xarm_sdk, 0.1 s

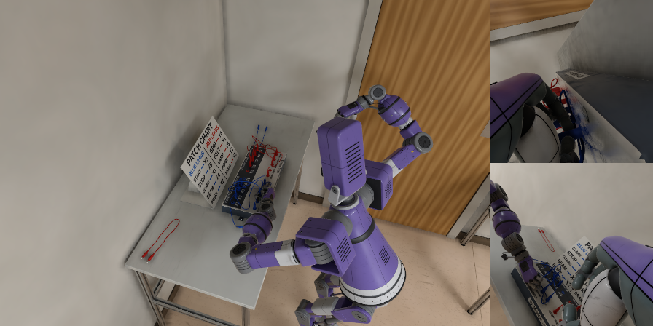R 289 -380 419, 16 22 -96, 58 77 27, 10, tips 17 29 107, 18 65 107, 6 43 75, -10 41 66. L 527 -86 67, 89 -18 -41, 19 98 -1, 0, tips 14 -36 105, 19 -56 108, 6 -45 63, -10 -43 55. Base. Camera -159 900 1466, 44 -56 -70, -79 -61 -1
right.set_servo_cartesian([288.7, -379.5, 418.7, 164.4, -0.1, 142.8])
right.set_gripper_position(92)
right.move_thumb(17.3, 28.7, 106.7)
right.move_index(17.8, 64.8, 107.3)
right.move_middle(6.2, 43.3, 74.5)
right.move_ring(-9.9, 40.5, 65.6)
left.set_servo_cartesian([527.1, -85.7, 67.3, -178.8, 65.7, 169.9])
left.set_gripper_position(0)
left.move_thumb(13.9, -35.9, 105.2)
left.move_index(18.6, -56.2, 108.2)
left.move_middle(6.3, -44.7, 62.8)
left.move_ring(-9.9, -42.9, 55.5)
base.move(0.0, 0.0, 0.0)

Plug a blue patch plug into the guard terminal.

right.set_servo_cartesian([289.9, -380.1, 418.7, 164.4, -0.2, 142.7])
right.set_gripper_position(93)
right.move_index(17.6, 65.3, 107.5)
right.move_middle(5.4, 43.4, 74.2)
right.move_ring(-9.9, 40.5, 65.4)
left.set_servo_cartesian([526.7, -85.4, 65.7, -179.1, 65.5, 169.7])
left.move_thumb(18.4, -45.9, 100.2)
left.move_index(20.6, -45.7, 100.7)
left.move_middle(6.3, -44.2, 65.8)
left.move_ring(-9.9, -42.4, 58.5)
base.move(0.0, -0.1, 0.0)
